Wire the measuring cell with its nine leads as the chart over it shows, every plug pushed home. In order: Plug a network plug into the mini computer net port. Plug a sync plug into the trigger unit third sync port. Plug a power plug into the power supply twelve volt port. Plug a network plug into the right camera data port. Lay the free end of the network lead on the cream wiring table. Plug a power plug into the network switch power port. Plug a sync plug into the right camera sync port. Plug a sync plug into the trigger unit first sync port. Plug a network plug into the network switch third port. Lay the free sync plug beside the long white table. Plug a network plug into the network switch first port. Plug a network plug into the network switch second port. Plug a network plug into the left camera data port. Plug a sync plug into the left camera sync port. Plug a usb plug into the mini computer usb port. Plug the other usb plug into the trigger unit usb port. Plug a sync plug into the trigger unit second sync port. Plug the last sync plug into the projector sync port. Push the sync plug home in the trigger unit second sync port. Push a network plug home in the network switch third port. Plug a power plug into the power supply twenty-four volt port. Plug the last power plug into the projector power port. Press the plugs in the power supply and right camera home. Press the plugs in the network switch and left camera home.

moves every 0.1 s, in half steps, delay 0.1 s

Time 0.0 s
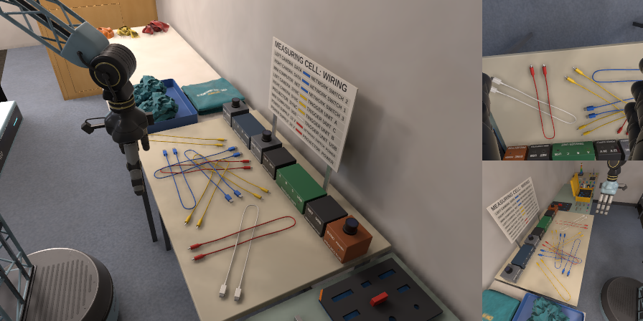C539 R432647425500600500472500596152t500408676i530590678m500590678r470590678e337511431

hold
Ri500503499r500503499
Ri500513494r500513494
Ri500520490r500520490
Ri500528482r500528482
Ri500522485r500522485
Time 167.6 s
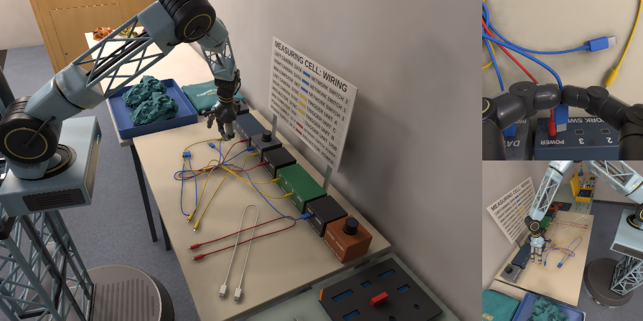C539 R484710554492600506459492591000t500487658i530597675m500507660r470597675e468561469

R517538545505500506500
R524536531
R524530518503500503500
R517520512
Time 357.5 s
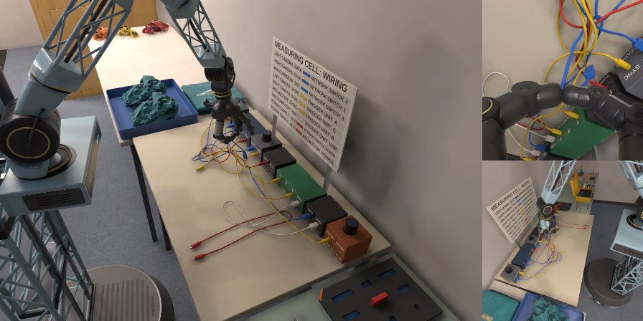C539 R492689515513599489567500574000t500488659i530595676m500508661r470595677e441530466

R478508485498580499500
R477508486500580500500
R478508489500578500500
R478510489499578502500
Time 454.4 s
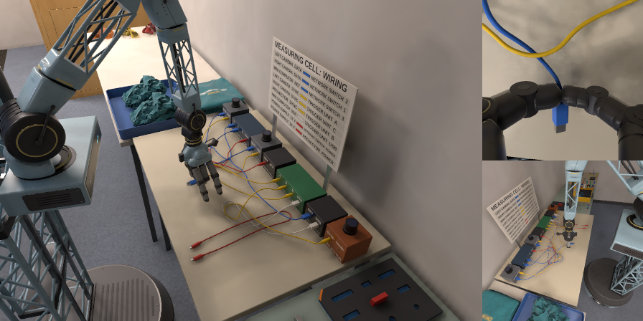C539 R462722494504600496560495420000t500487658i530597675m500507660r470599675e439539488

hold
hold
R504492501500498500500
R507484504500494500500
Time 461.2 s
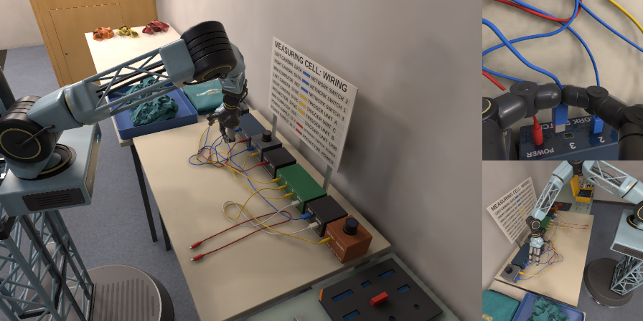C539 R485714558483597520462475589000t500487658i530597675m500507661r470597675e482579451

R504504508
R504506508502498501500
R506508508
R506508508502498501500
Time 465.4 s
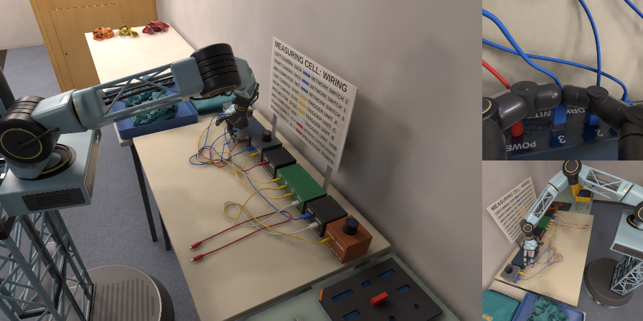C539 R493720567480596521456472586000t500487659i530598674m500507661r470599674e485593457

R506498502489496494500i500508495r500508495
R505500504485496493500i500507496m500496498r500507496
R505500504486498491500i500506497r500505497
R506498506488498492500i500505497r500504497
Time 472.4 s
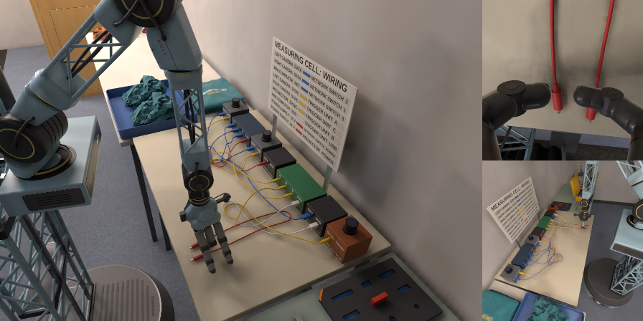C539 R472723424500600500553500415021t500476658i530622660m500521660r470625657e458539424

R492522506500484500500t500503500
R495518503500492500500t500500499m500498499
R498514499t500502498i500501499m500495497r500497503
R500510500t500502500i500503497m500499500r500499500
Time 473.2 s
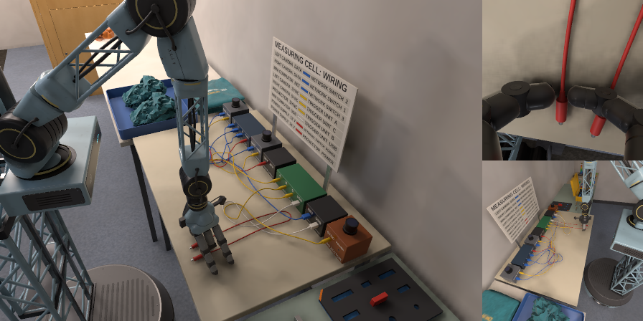C539 R470729425500600500561500421012t500480657i530621660m500515659r470622659e463544427

Rt500505500m500495500
Rt500506500m500495500
Rm500495500
Rt500504500m500495500
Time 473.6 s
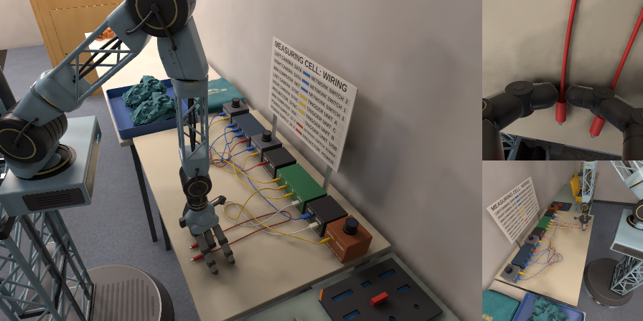C539 R470729425500600500561500421005t500484658i530624657m500512660r470621660e463544427

Rt500504500m500495500
R500498500t500504500
R500496500t500502498i500499501m500496497r500503497
R498492499t500503497i500495504m500494496r500501499
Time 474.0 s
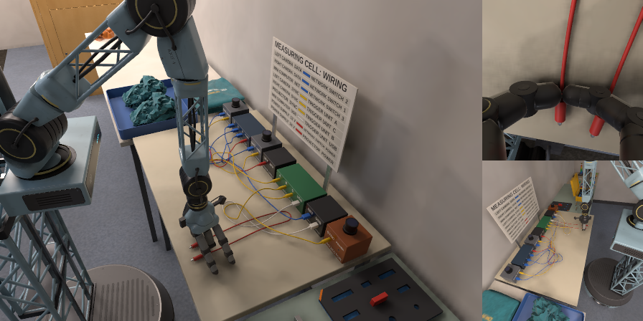C539 R470729425500600500561500421000t500487659i530625657m500510661r470621660e463544427

R498484499t500503498i500494505m500494497r500499501
R500476500i500493505m500494497r500499501
R502470501t500504498i500494505m500493497r500498502
R500470500i500494505m500493496r500497502
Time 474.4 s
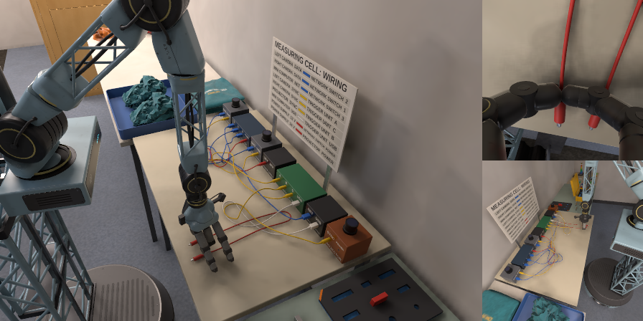C539 R470725425500600500561500421000t500487658i530618662m500508660r470619662e461541426

R501480498t500505497i500494504m500492495r500496503
Ri500492505m500491495r500496503
Rt500506497i500492505r500493505
Ri500493504m500490494
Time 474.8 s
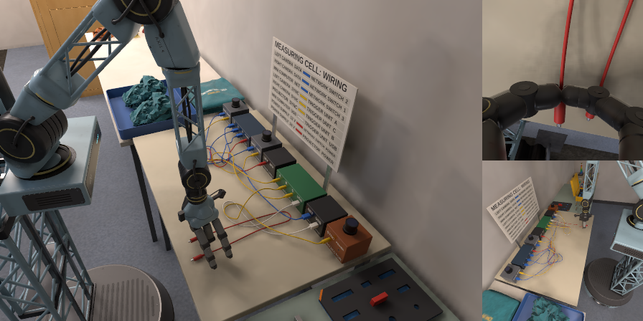C539 R470722425500600500561500421000t500487658i530610667m500508660r470614666e457538425

Rt500507496i500494504m500489494r500494504
R500498500i500493504m500488493r500495503
R500488500i500494504r500495503
R499474502500496500500i500493504r500495503
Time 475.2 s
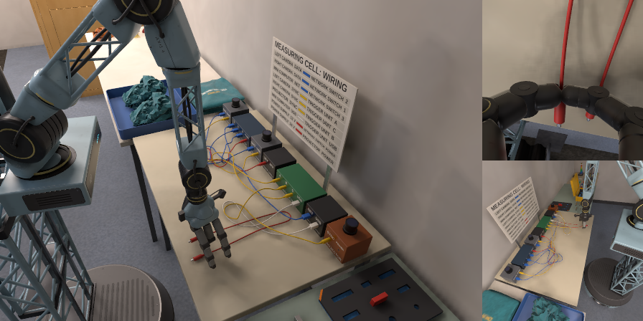C539 R470722425500600500561500421000t500487658i530603672m500508660r470607670e457538425

R502454507499480497500i500494503r500495503
R507442517499462497500
R518444537497442495500
R527456553497428495500
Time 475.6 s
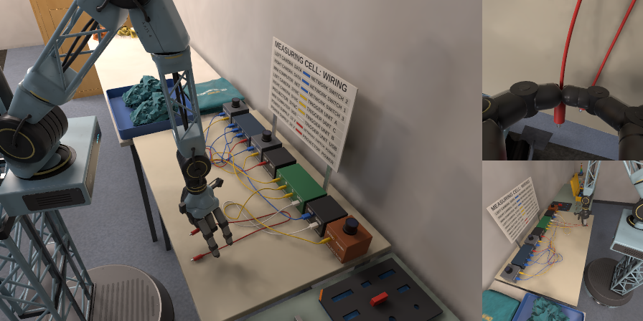C539 R471712427502600499575498433000t500487658i530596675m500508660r470602673e450530425

R533474567498422493500
R537486570500422494500
R536494572500422492500i500498501r500498501e505504506
R537496570502420492500e509508490
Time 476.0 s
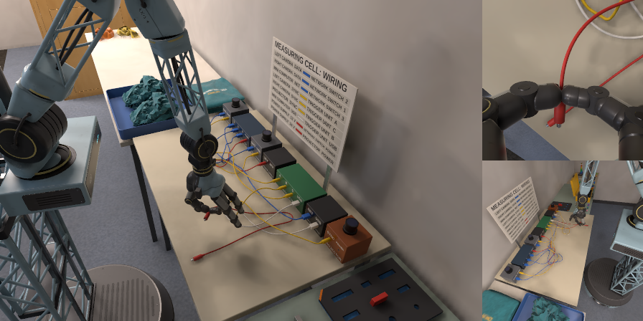C539 R478707441507600500598494482000t500487658i530596676m500508660r470602674e445526430

R537498570504420493500e515514478
R538500571506420494500e521520460
R538502571506422494500e529530442
R541502570506422494500e535540423
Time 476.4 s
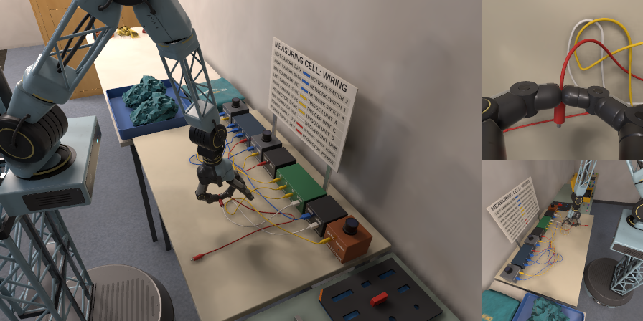C539 R486707455509599507592489538000t500487658i530594676m500508660r470600674e448529427

R542500568508422496500e540552408
R542500568509420497500e543566398
R542500568509420499500e548580395
R541502570511422499500
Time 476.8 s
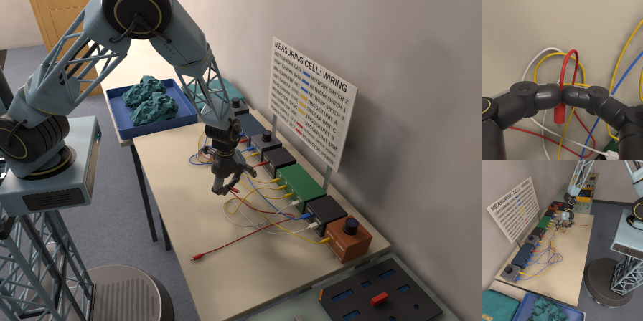C539 R494707470505599516556484581000t500487658i530594676m500508660r470600674e455538410

R542504568510424501500
R542504566510424501500
R542504566510424501500
R542506566510426503500
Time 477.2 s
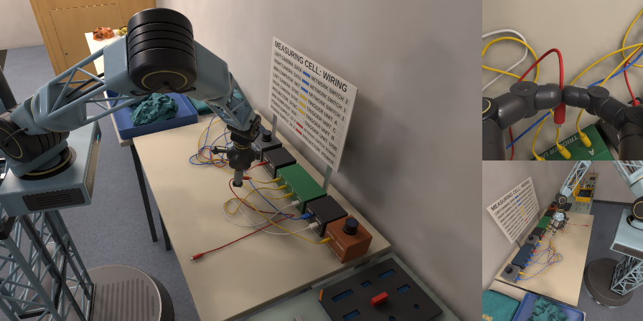C539 R502707483494598521506479598000t500487658i530594676m500508660r470600674e466558394

R543512564508432502500e554608502
R545520563506440502500e552602523
R547532557504458501500e547588538
R546540548502474501500
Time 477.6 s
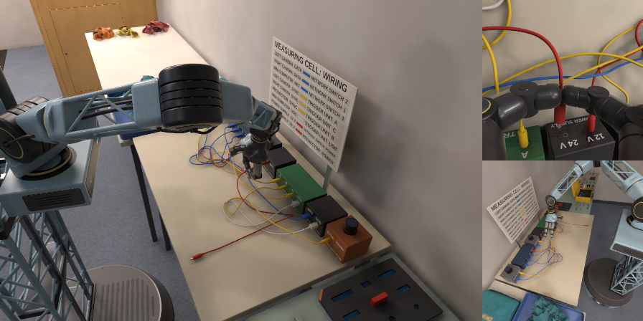C539 R511710496482596520462474589000t500487658i530594676m500508660r470600674e477580393

R540544533
R531540522
R522532511501500498500
R515522507
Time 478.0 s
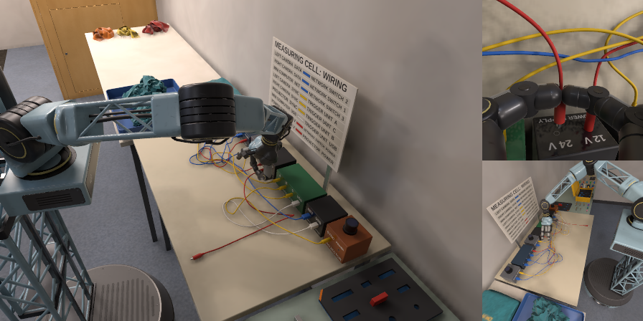C539 R519718503480596519456473586000t500487658i530594676m500508660r470600674e484593402

hold
R502502501
R500500500
hold
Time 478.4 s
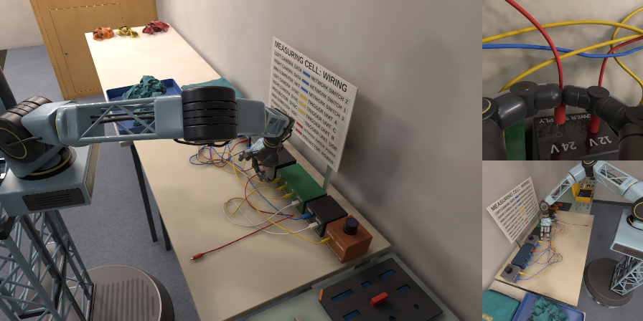C539 R520720503480596520456473586000t500487658i530594676m500508660r470600674e485595403

hold
R503498503498502499500
R509494505497502497500
R510496507497502497500
R507498504
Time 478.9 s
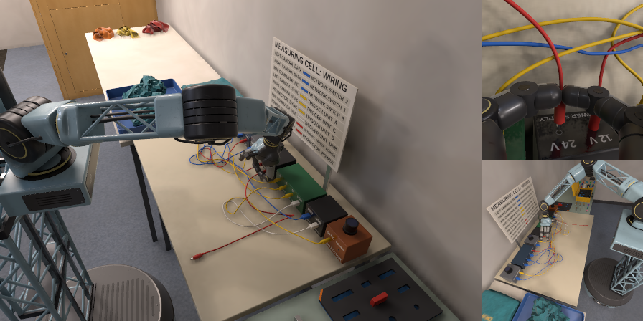C539 R521720504481596519456475586000t500487658i530594676m500508660r470600674e485594404

R506502502498500499500
R506504502
R507504504
R506502506500498500500
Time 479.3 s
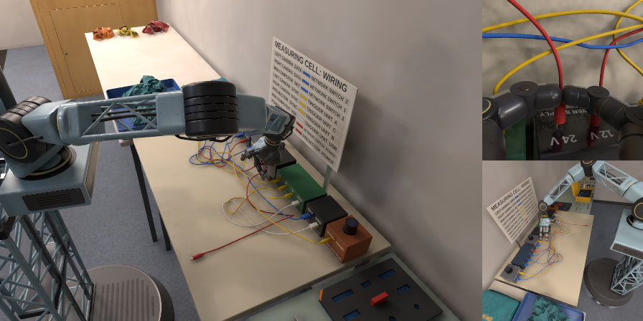C539 R523720505482597518456476587000t500487658i530594676m500508660r470600674e485594406

R505498504
R505494504500496500500
R505494504
hold
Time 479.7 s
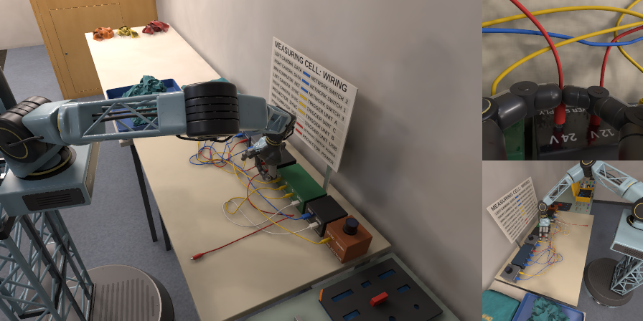C539 R523720505481597517455476586000t500487658i530594676m500508660r470600674e486595407

hold
hold
R507498504
R509498505500498500500
R510498507501496498500
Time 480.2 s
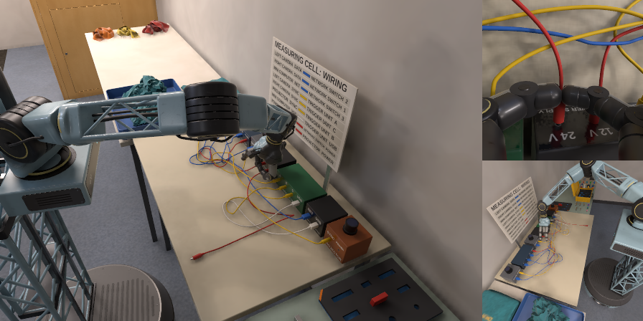C539 R524720505481597517454476586000t500487658i530594676m500508660r470600674e486595408

R512498508501496498500
R514498509e504516501
R514498509502498501500e504516501
hold
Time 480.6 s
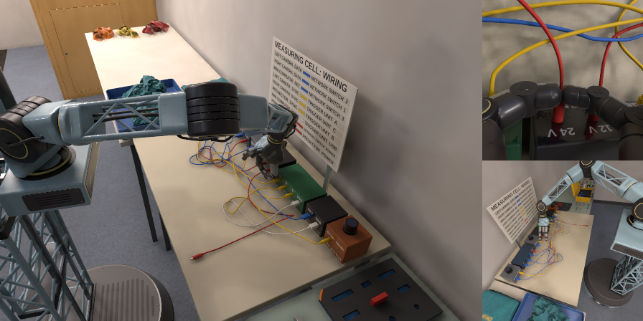C539 R525720506481597516452476585000t500487658i530594676m500508660r470600674e486597408

hold
hold
R503498503t500504498m500494497
R500498500t500500501m500499500
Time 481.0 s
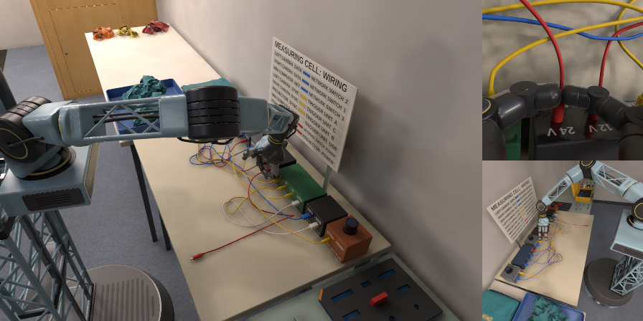C539 R525720506480597517452476584000t500487658i530594676m500508660r470600675e486597408

R498498499t500499500m500501500
R496498499
R496498501t500498500m500502500
R496494501t500498500m500502500
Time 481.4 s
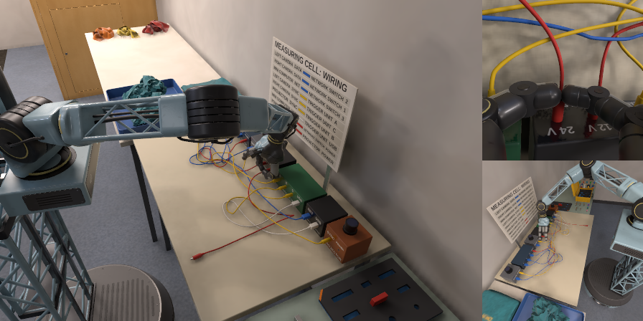C539 R525720506481597517452476584000t500486659i530594676m500509661r470600675e486597407

R494484498t500494500i500502499m500505500r500502499
R491472495500504500500t500494499i500515492m500507499r500513492
R485460483498520499500t500495499i500520489r500515491
R477454467497538497500t500500499i500522486m500501500r500514491
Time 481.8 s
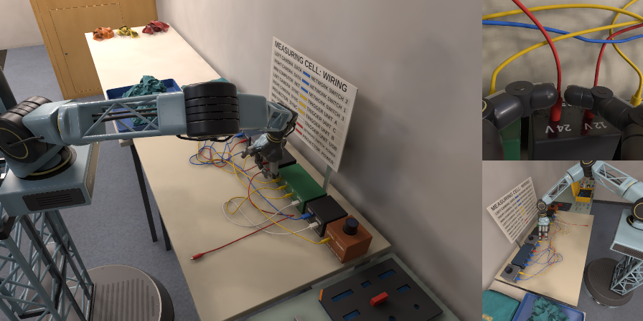C539 R524717506481597517453476585008t500482659i530597675m500513660r470603673e485594407

R466460449497556497500t500499499i500516489m500503500r500511491e459412456
R459472437497570497500t500496500i500511491m500505500r500508494e452404460
R460486429496578499500t500492500i500507494m500509500r500508493e449400476
R460494427494580500500t500491501m500509500r500509492e448396498
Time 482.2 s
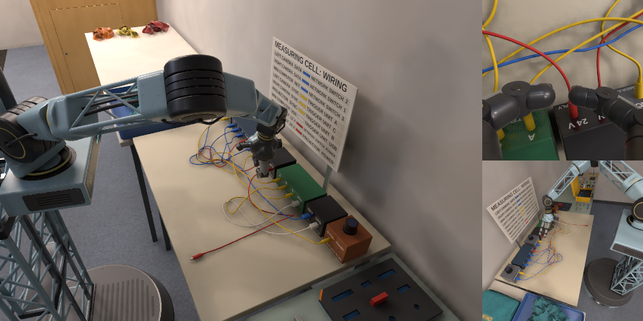C539 R518710497490597520486479597014t500480658i530621661m500517660r470617664e478577399

R462498427494580500500t500494500m500507500r500505496e450400518
R462500427494580500500i500501499r500505496
R462500427494580500500r500503497
R462500429493580502500
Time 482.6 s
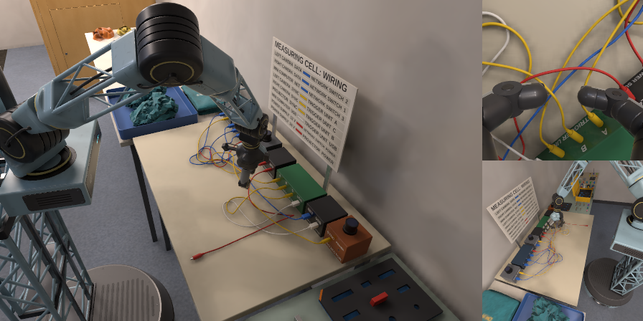C539 R510709482502598519541482590030t500472658i530624657m500526660r470623659e467555402

R463500432494580505500
R461500431494580505500r500503497
R462500429494580505500
R463498430494580505500
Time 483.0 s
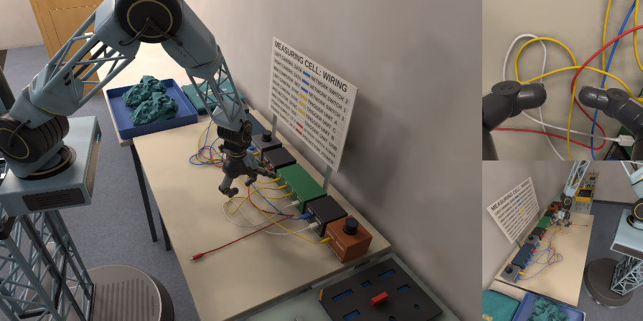C539 R502709467509599512583486553032t500471658i530624657m500527660r470622660e458540417

R465498430496580507500e474470544
R466500428496580507500e478478531
R464500428496580507500e483482520
R463500430498578508500e486484512
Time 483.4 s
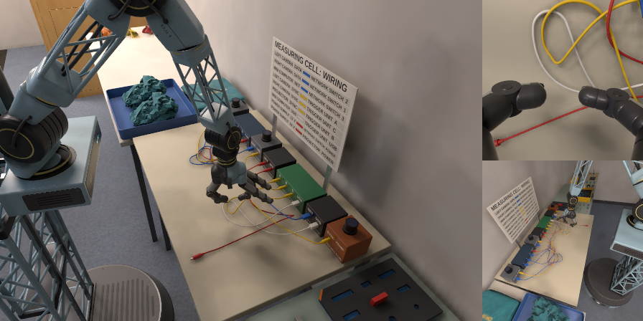C539 R495709452510599504600490499032t500471658i530624657m500527660r470622660e452533426

R465498430500578508500e487488502
R464500428500578508500e488492490
R464500428500580506500
R464502428502576507500
